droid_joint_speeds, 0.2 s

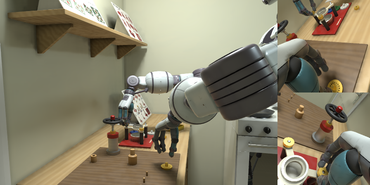R joints 82 28 -66 59 97 -69 -62, 844 -123 118, 0 -2 -100, 13 99 -2, 17, tips 20 39 153, 33 76 154, 8 76 154. L joints 80 62 -94 129 34 -51 51, 528 151 86, 0 1 -100, -85 53 0, 40, tips 21 -28 153, 34 -88 154, 9 -88 154. Torso joints 525. Base. Camera 282 1089 457, 37 -92 -12, -93 -37 -1

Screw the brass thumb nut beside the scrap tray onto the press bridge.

[-0.11, 0.33, -0.12, 0.74, -0.74, 0.77, 1.86, 0.98, 0.000, 0.000, 0.000, 0.000, 0.000, 0.000, 0.000, 0.000, 0.000, 0.00, 0.00, 0.00, 0.00, 0.00, 0.00, 0.00, 0.67, 0.000, 0.000, 0.000, 0.000, 0.000, 0.000, 0.000, 0.000, 0.000, 0.000, 0.000, 0.000, 0.00]
